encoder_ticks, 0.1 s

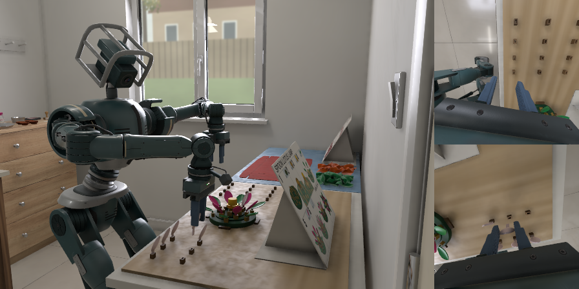R joints 91 37 -93 79 -87 91 -145, 532 -213 112, -7 -1 -100, 13 -99 0, 31. L joints 131 82 -123 136 -81 92 138, 300 310 158, 0 0 -100, 100 -7 0, 41. Torso joints 329. Base. Camera 1065 -1067 496, -48 86 -17, 88 48 0
3086,2465,992,2947,1063,3086,399,31,3538,2986,648,3596,1123,3092,3621,41,329,0,0,2048

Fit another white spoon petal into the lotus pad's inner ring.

3109,2409,1009,2935,1082,3108,502,26,3539,2986,648,3595,1123,3092,3621,41,329,0,0,2048
